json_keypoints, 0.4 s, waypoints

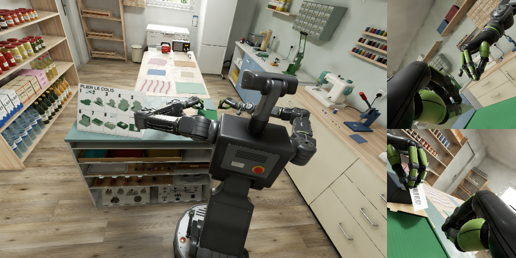R 564 133 1018, 27 55 -79, 35 71 61, 0, tips 14 47 122, 22 51 125, 5 49 125, -12 51 122, -28 87 110. L 515 261 1021, 54 -60 -60, -33 51 -80, 0, tips 14 -36 126, 23 -47 122, 5 -46 120, -10 -41 66, -21 -39 60. Base. Camera -583 192 1701, 77 7 -63, 19 -97 12
{"right": {"points": [531.2, 67.0, 1112.6, 560.5, 126.1, 1011.8, 567.6, 140.2, 1024.1], "thumb": [14.1, 47.3, 121.9], "index": [22.0, 50.7, 125.5], "middle": [4.6, 49.4, 124.8], "ring": [-12.2, 50.5, 121.7], "little": [-27.8, 87.2, 109.8]}, "left": {"points": [450.5, 332.9, 1092.7, 511.8, 266.4, 1013.2, 518.3, 256.3, 1029.1], "thumb": [14.1, -35.5, 125.9], "index": [23.5, -46.7, 121.8], "middle": [4.7, -45.6, 119.9], "ring": [-9.6, -40.7, 65.7], "little": [-21.4, -39.1, 59.9]}, "base": [0.0, 0.0, 0.000]}

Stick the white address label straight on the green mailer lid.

{"right": {"points": [531.1, 66.9, 1112.7, 560.3, 125.9, 1011.9, 567.5, 140.2, 1024.3], "thumb": [19.5, 72.5, 108.4], "index": [19.1, 32.7, 116.6], "middle": [5.2, 41.0, 119.8], "ring": [-12.3, 50.7, 121.8], "little": [-27.8, 88.8, 109.7]}, "left": {"points": [452.1, 322.3, 1084.5, 494.8, 243.9, 1003.7, 498.5, 232.2, 1019.5], "thumb": [17.0, -56.5, 117.9], "index": [21.4, -42.7, 118.8], "middle": [4.7, -40.9, 116.4], "little": [-21.3, -39.1, 60.0]}}
